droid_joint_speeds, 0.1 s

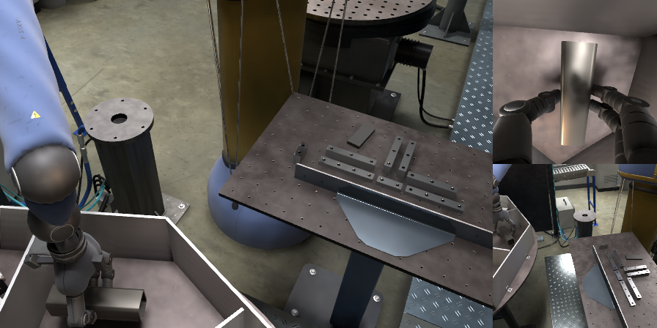R joints 89 58 -123 70 -57 10 -52, 773 -689 70, 0 1 -100, -93 37 0, 44, tips 0 -33 176, 15 34 178, -15 33 178. Torso joints 867. Camera 1280 -555 904, -66 23 -72, 32 95 1

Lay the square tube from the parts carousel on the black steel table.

[0.30, 0.14, 0.07, 0.20, -0.34, -0.04, -0.03, 0.81, 0.000, 0.000, 0.000, 0.000, 0.000, 0.000, 0.000, 0.000, 0.000, -0.002]
